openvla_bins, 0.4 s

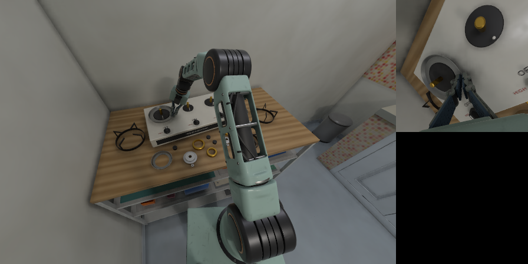R -155 -116 835, -37 55 75, 91 39 16, 4. Camera 1513, 0 -66 -75

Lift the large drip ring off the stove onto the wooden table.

128 121 119 128 128 128 0
